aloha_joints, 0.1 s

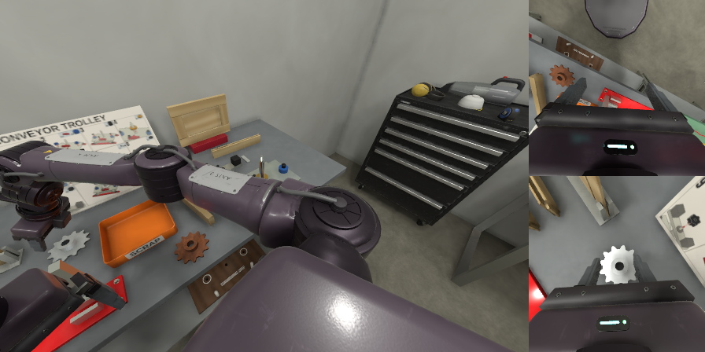R joints 88 2 -82 29 -62 -2 -103, 751 -14 70, 40 30 -87, 60 -80 0, 60. L joints 144 22 -103 124 -67 46 -165, 321 31 222, 0 0 -100, 0 100 0, 110. Torso joints 669. Camera 95 -72 537, 34 -65 -68, -89 -46 0
[2.510, 0.391, -1.792, 2.157, -1.176, 0.796, -2.881, 1.00, 1.534, 0.027, -1.428, 0.500, -1.088, -0.043, -1.792, 0.54, 0.669]

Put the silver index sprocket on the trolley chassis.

[2.510, 0.392, -1.792, 2.157, -1.175, 0.795, -2.881, 1.00, 1.507, 0.024, -1.435, 0.495, -1.057, -0.044, -1.798, 0.54, 0.669]
